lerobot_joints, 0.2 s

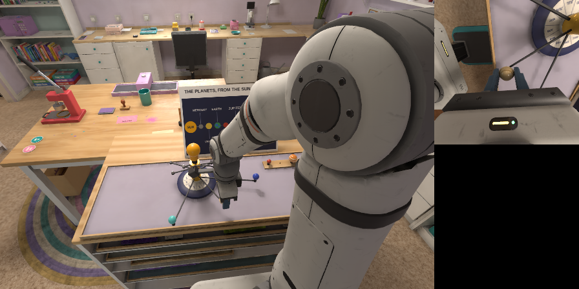R joints -14 4 140 0 37 101, 365 75 88, 0 0 -100, 100 5 0, 32. Torso joints 520. Base. Camera 6 141 658, 73 -8 -67, -11 -99 0
{"j1.pos": -14.0, "j2.pos": 4.1, "j3.pos": 139.6, "j4.pos": -0.2, "j5.pos": 36.6, "j6.pos": 101.2, "grip.pos": 29, "t1.pos": 520.5, "forward.pos": 0.0, "left.pos": 0.0, "turn_left.pos": 0.0}

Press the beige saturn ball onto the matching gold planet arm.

{"j1.pos": -14.0, "j2.pos": 3.9, "j3.pos": 139.5, "j4.pos": -0.4, "j5.pos": 36.7, "j6.pos": 101.3, "grip.pos": 25, "t1.pos": 520.4, "forward.pos": 0.0, "left.pos": 0.0, "turn_left.pos": 0.0}
